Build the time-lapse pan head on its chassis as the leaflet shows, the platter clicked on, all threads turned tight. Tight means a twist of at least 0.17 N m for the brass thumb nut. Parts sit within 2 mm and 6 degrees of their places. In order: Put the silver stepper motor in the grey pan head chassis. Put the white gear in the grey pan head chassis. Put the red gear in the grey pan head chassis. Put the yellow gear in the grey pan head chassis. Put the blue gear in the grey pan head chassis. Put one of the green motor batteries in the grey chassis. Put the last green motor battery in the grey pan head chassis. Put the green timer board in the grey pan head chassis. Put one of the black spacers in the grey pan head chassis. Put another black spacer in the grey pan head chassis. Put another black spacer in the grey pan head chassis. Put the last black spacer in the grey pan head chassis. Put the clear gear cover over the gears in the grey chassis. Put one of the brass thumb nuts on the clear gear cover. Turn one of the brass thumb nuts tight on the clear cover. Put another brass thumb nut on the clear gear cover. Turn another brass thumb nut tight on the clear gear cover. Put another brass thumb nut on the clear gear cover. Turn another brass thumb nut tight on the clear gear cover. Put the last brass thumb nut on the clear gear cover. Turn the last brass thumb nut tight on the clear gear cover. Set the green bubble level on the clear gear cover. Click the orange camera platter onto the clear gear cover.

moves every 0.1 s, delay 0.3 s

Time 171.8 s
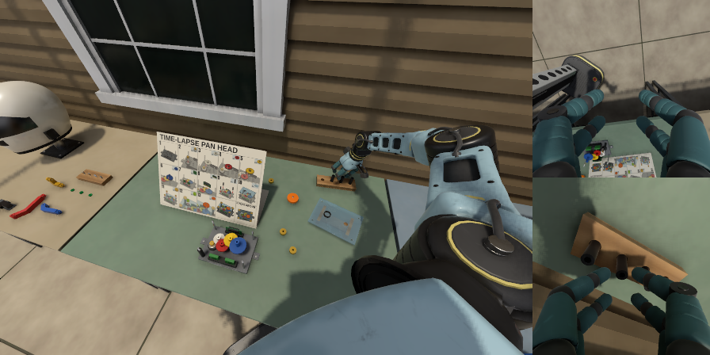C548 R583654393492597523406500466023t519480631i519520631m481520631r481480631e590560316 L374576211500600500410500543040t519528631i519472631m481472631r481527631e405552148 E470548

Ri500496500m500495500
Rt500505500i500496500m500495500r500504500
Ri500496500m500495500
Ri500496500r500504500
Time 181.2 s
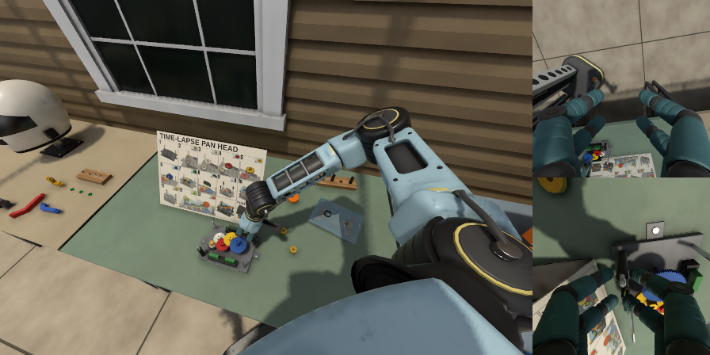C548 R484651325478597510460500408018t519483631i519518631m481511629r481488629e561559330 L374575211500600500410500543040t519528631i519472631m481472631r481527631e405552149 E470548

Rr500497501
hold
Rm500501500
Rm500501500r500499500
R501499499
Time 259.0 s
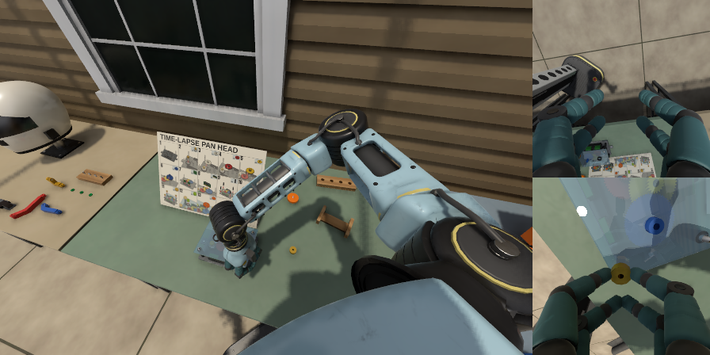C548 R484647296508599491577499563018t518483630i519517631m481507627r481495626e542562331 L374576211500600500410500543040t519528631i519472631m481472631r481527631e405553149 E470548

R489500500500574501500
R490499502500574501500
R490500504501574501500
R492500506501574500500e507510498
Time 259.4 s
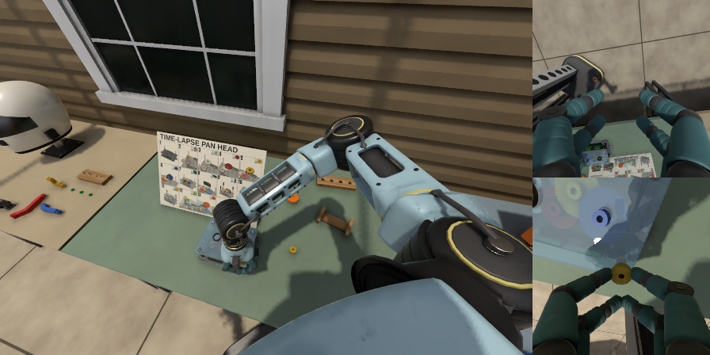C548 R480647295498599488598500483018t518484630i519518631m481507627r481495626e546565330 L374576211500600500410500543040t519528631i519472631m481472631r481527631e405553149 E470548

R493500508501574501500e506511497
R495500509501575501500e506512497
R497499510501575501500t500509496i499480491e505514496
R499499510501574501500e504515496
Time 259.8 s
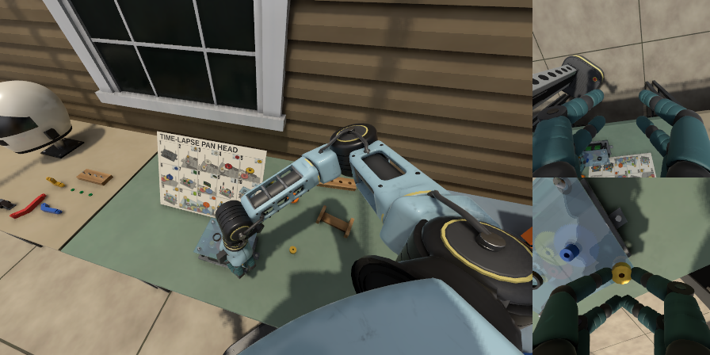C548 R477647297490599495541500409018t519484630i519517631m481507627r481495626e549569330 L374576211500600500410500543040t519528631i519472631m481472631r481527631e405553149 E470548

R501499510501572501500e503515495
R503499509501563501500e502514495
R503499507501551501500e501511496
R502499505501533500500
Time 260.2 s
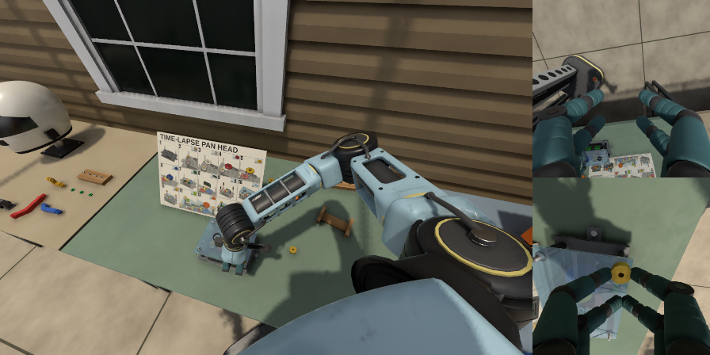C548 R477647300489599504468500405018t519483630i519516630m481507627r481495626e551574328 L374576211500600500410500543040t519528631i519472631m481472631r481527631e405553149 E470548

R501499503
hold
hold
hold
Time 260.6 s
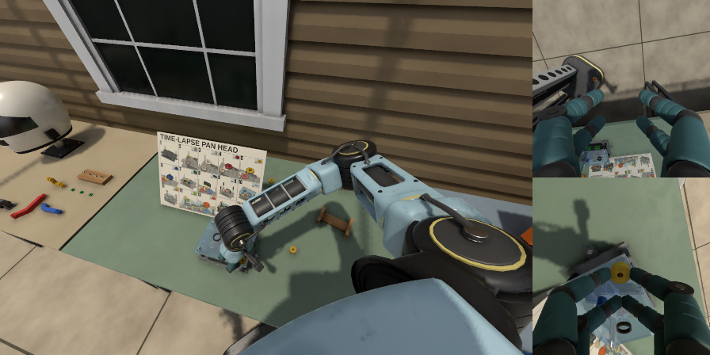C548 R478647302492599509428500430018t519482630i519516630m481507627r481495626e551577327 L374576211500600500410500543040t519528631i519472631m481472631r481527631e405553149 E470548

hold
R499499499500486501500t500506499i499490497m500496499r500504499
R498499498500471501500t500499500i500499500m500501500r500501500
R497499495500452500500t500498500i500502500m500502500r500498500
R497500493500438500500t500496500i500504500m500504500r500496500e497485505
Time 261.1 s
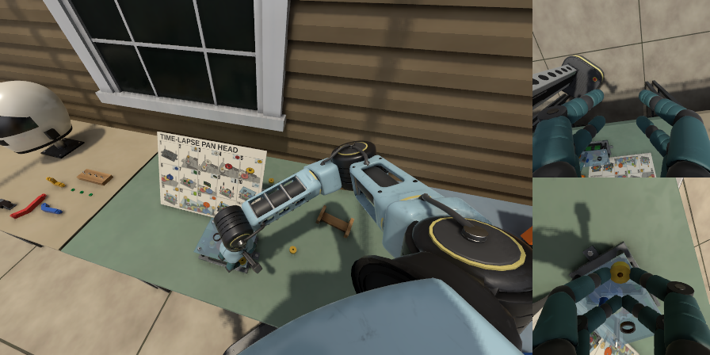C548 R478647302492599509430500428018t519482630i519516630m481507627r481495627e551577327 L374576211500600500410500543040t519528631i519472631m481472631r481527631e405553149 E470548

R499500490500430500500e496484505
R501499489499427500500t500499500m500502500e496484505
R504499489499426500500t500501500e495483505
R505499490499425500500m500506502r500492502
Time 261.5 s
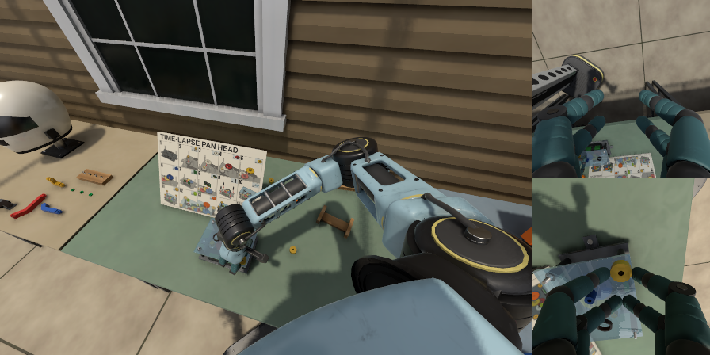C548 R477647300488599502486501401026t519478630i519521631m481510627r481492627e551573328 L374576211500600500410500543040t519528631i519472631m481472631r481527631e406553149 E470548

R507499492499425501500m500507502r500491502
R508499493499426500500
R510500495499426500500t500499500i500501500m500504501
R511500497500426500500r500498501e489488502
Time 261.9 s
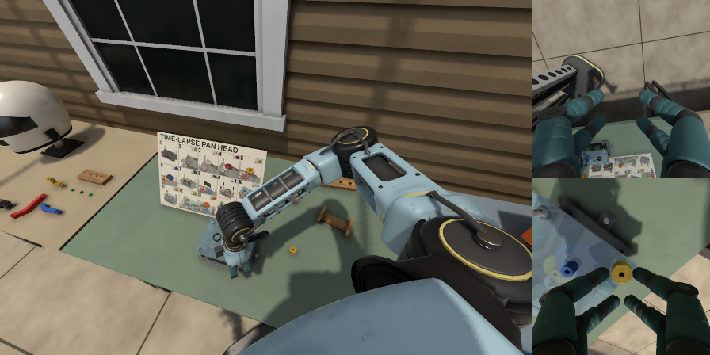C548 R478647296491599492566500425026t519479630i519521630m481515628r481486628e549568330 L374576211500600500410500543040t519528631i519472631m481472631r481527631e405553149 E470548

R512500499499425500500e488486502
R511499501499425500500m500502501r500498501
R511499503499426500500m500503501r500497501
R510499505499426500500m500503501r500497501
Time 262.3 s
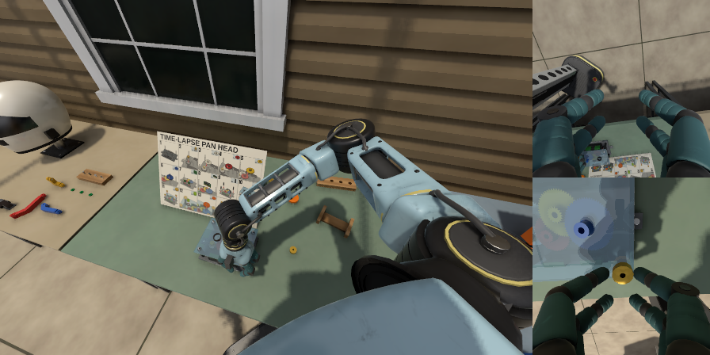C548 R481647295500599488600500501027t519478630i519522631m481518629r481482629e545564331 L374576211500600500410500543040t519528631i519472631m481472631r481527631e405553149 E470548

R509499507499426500500m500503501
R507500508500425500500r500498501e487487500
R505500510500426500500t500499501e488486500
R503499510500426500500i500501501e487486499
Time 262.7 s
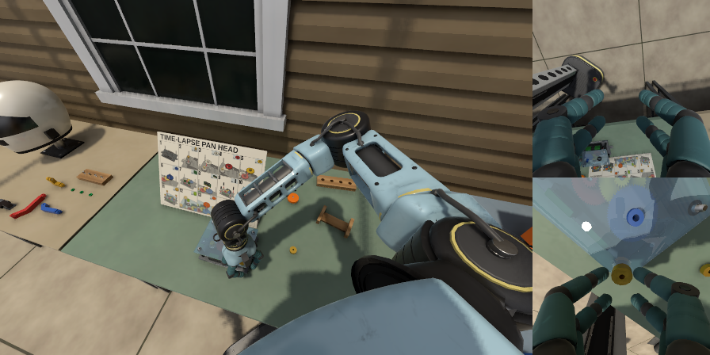C548 R484647296510599492564500577028t519478630i519522631m481521630r481479630e542560331 L374576211500600500410500543040t519528631i519472631m481472631r481527631e406553149 E470548

R500499510499426500500e489486499
R498499509499425500500
R497500509500426500500
R495500508500428500500t500506500i500494500m500496500r500505500
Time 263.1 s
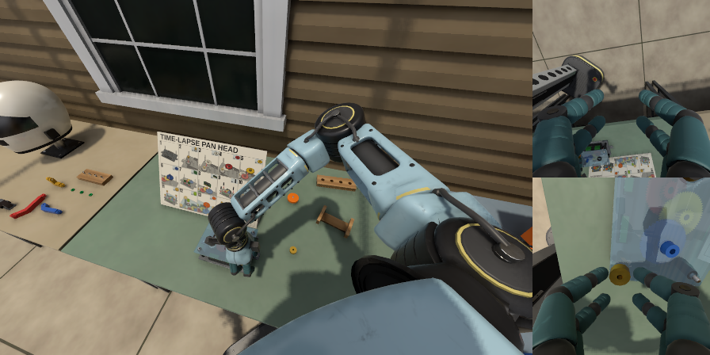C548 R485647300512599502483500599029t519477631i519523631m481522631r481478631e538556331 L374576211500600500410500543040t519528631i519472631m481472631r481527631e406553149 E470548

R495500506500437500500
R495499504500451500500t500506500i500494500m500496500r500505500
R499499502500481500500t499503499i500498499m500499500r500502499
R502499500500511500500t499507497i500492497m500493498r500507497
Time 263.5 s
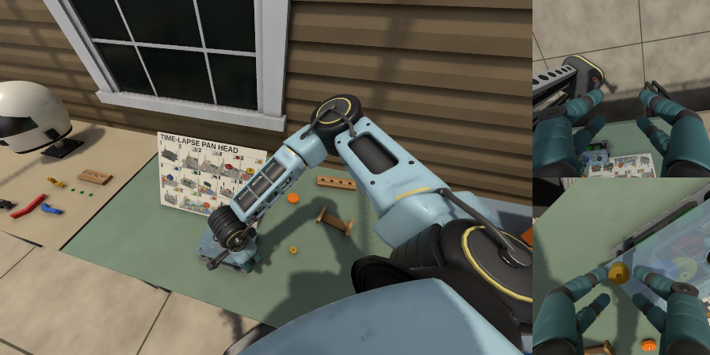C548 R484647303507599510421500561025t519479632i519521631m481521631r481480631e536552330 L374576211500600500410500543040t519528631i519472631m481472631r481527631e406553149 E470548

R505500497500540500500t499512495i500485494m500487495r500513495
R507499495501559500500t500514494i500482492m500483493r500517493
R507499492501570500500r500513495e505511501
R506499491501575500500i500484493m500493497r500507497e507512501
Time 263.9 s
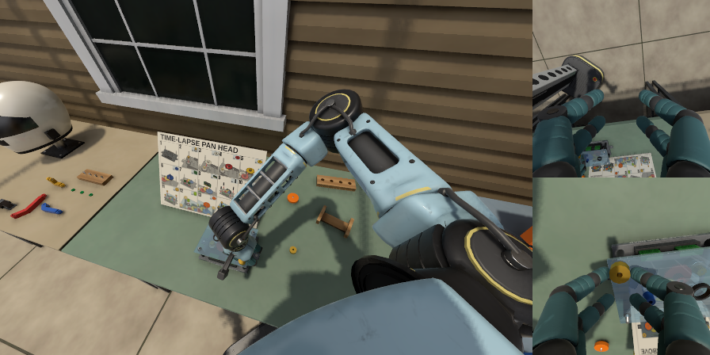C548 R483647303506599511411500546020t519481631i519517631m481516630r481485630e536552331 L374576211500600500410500543040t519528631i519472631m481472631r481527631e405553149 E470548

R503499489500576500500m500495498r500505498e509513501
R501499489500576501500e511512501
R499499489500576501500
R497499490501575500500
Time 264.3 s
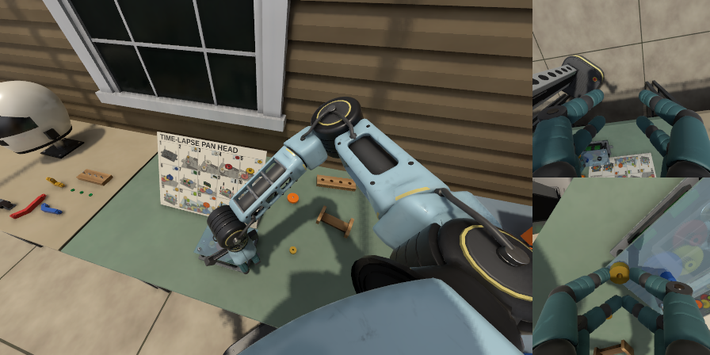C548 R485647300512599504469500595018t518482631i519515630m481507627r481495626e538556331 L374576211500600500410500543040t519528631i519472631m481472631r481527631e405553149 E470548

R494499491500575500500
R492499492500576500500
R491499494501576501500
R490499496501576501500t500511496i499481492e512508500
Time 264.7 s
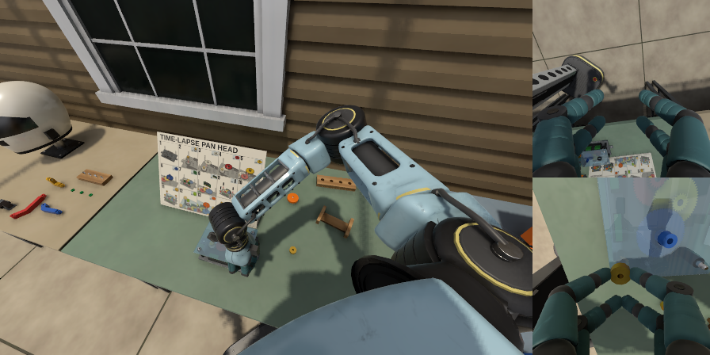C548 R485647297511599494552500586018t518482630i519516630m481507627r481494627e541560331 L374576211500600500410500543040t519528631i519472631m481472631r481527631e405553149 E470548

R489499498501575501500
R489499500500575501500i499481492
R489499503500575501500
R490499505500576501500
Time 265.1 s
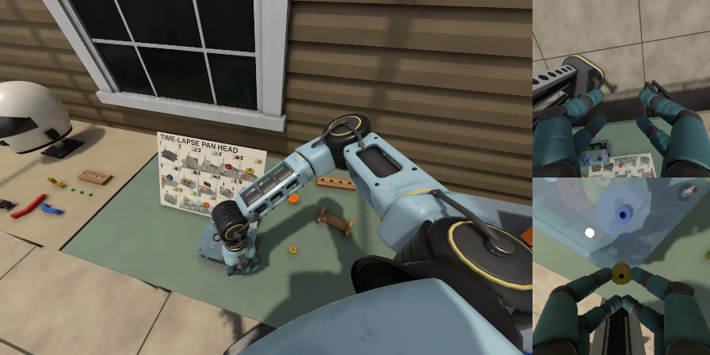C548 R482647295502599489599500516018t518484630i519517631m481507627r481494627e545564331 L374576211500600500410500543040t519528631i519472631m481472631r481527631e405553149 E470548

R492499507500576500500t501509497i499481492e509511498
R493499508500576500500i499480492e506512497
R495499509501575501500i498480492e506512497
R497499510501575501500t500509497i498479491e505514496
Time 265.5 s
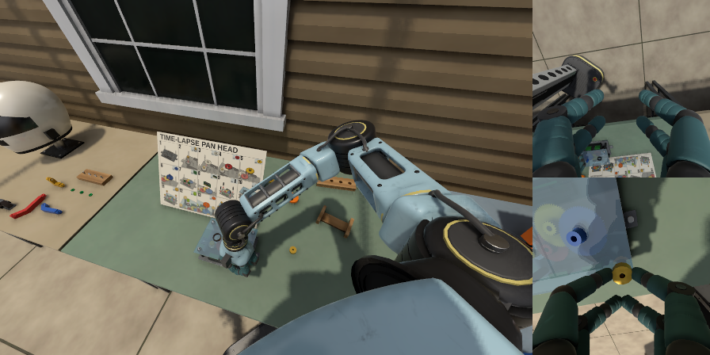C548 R478647296493599491576500435018t518484630i519518631m481507627r481494627e548568330 L374576211500600500410500543040t519528631i519472631m481472631r481527631e405553149 E470548

R500499511501575501500i498480492e505516495
R502499510501574501500i498480491e503515495
R503499509501565500500i498480491
R503499507501552500500i498480491
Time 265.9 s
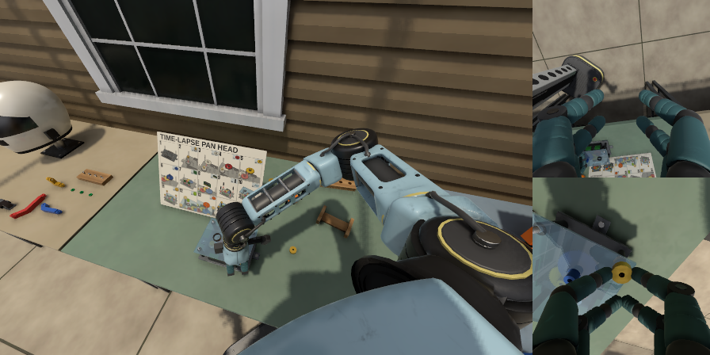C548 R477647299488599500500500400018t519484630i519517631m481507627r481494627e550572329 L374576211500600500410500543040t519528631i519472631m481472631r481527631e405553149 E470548

R502499505501534500500i498481492
Ri498481492
R501499502500507501500t500511496i498481492
R500499501i498482492
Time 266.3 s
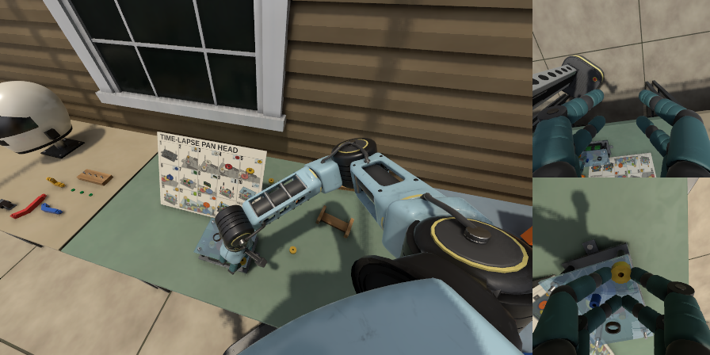C548 R478647302491599508436501423018t519483631i519517630m481507627r481494627e551577327 L374576211500600500410500543040t519528631i519472631m481472631r481527631e405553149 E470548

Ri498482492
Ri498482492
R499499500500494500500t500506498i499490497m500497499r500502499
R498499498500481500500t499500500i500499500m500499500r500499500
